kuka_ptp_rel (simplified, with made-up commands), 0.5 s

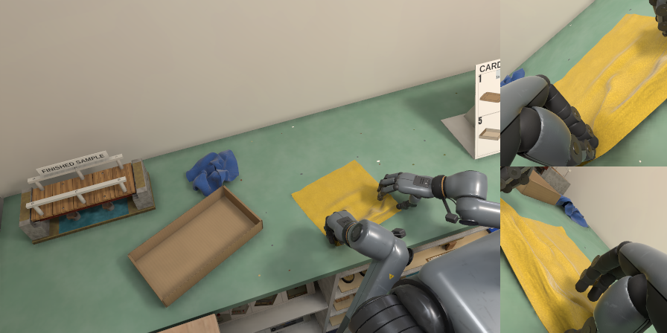R joints -11 57 -31 140 19 -35 22, 432 -112 28, 28 24 -93, 71 60 37, 44, tips 17 16 123, 26 77 125, 6 77 125, -15 77 121. L joints -6 24 -49 144 -18 -95 44, 376 89 48, 4 0 -100, -100 4 -4, 0, tips 14 -40 124, 23 -46 123, 6 -53 125, -13 -48 121. Torso joints 652. Camera -50 464 1027, 60 -19 -77, -38 -92 -7

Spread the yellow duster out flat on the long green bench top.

R: GRIP(46.0)
L: PTP_REL {A1 -5.56, A2 4.51, A3 -2.26, A4 -1.30, A5 -6.95, A6 10.81, A7 4.16}
